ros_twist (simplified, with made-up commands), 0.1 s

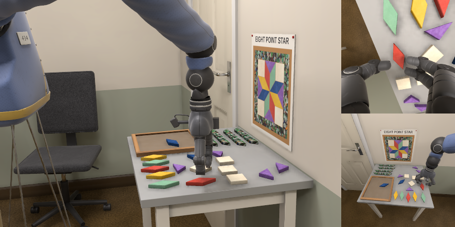R 682 -299 46, 0 0 -100, 23 97 0, 32, tips 0 -28 159, 15 26 160, -15 26 161. Base. Camera 535 -1299 446, 6 97 -22, 100 -7 -4

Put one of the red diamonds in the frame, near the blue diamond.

twist: {linear: {x: -0.004, y: 0.000, z: -0.002}, angular: {x: 0.00, y: 0.00, z: 0.00}}
gripper: {position: 0.032}
thumb: {thumb_x: 0.000, thumb_y: 0.000, thumb_z: 0.000}
index: {index_x: 0.000, index_y: 0.000, index_z: 0.000}
middle: {middle_x: 0.000, middle_y: 0.000, middle_z: 0.000}
cmd_vel: {linear: {x: 0.000, y: 0.000}, angular: {z: -0.01}}
